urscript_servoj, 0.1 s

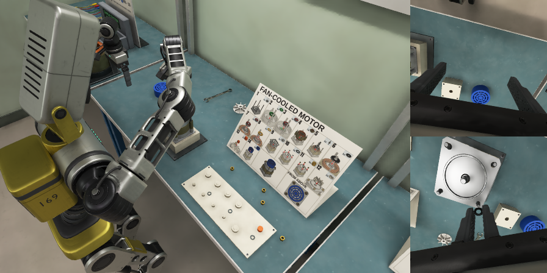R joints 108 -14 -97 47 -69 94 -152, 478 110 209, 0 0 -100, -54 84 0, 15. L joints 126 75 -105 115 108 -104 41, 352 334 226, 0 0 -100, 0 100 0, 110. Torso joints 429. Base. Camera 23 -614 863, 43 53 -73, 77 -64 0
servoj([1.8931, -0.2444, -1.6956, 0.8170, -1.2017, 1.6370, -2.6574]) # right
rq_move(221) # right
servoj([2.2069, 1.3040, -1.8260, 2.0109, 1.8786, -1.8204, 0.7239]) # left
rq_move(0) # left
set_torso([0.429])
set_base([0.000, 0.000, 0.0000])

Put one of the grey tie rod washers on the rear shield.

servoj([1.8901, -0.2484, -1.6979, 0.8087, -1.2060, 1.6325, -2.6594]) # right
rq_move(233) # right
